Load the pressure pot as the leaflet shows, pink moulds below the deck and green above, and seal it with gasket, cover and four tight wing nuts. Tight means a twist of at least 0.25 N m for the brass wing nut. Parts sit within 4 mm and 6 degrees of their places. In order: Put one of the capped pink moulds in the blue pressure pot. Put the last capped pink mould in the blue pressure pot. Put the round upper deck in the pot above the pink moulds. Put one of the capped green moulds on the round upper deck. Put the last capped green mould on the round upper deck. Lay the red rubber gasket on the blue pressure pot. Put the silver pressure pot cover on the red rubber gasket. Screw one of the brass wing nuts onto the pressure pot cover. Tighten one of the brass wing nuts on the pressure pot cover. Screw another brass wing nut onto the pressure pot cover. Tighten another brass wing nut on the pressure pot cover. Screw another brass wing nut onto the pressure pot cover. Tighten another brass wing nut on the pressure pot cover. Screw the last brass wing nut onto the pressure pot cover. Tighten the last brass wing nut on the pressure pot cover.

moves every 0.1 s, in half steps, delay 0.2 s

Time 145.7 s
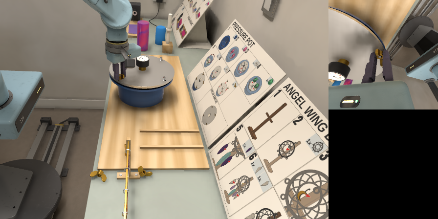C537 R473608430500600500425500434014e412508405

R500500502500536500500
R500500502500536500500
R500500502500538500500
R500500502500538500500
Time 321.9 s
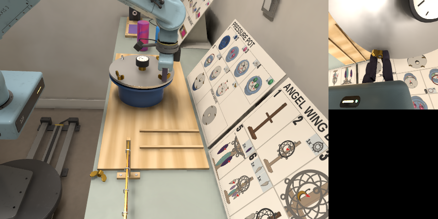C537 R511608436501600501505499600013e437527414

R498498498500508502500
R498498498500518502500
R500498498500528500500
R500498498500534500500e500498502
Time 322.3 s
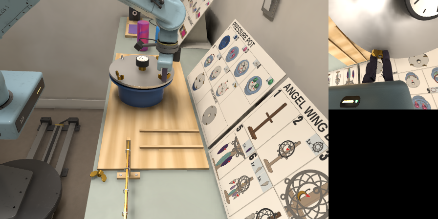C537 R511608436501600501509499600013e437527414

R500498498500538500500
R500498498500538502500
R500498498500538502500
R500498498500538500500
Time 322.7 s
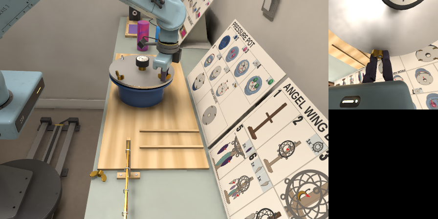C537 R511608436501600501532499595013e437527415

R500498498500538500500
R500498498500538500500
R500498498500536500500
R500498498500536500500
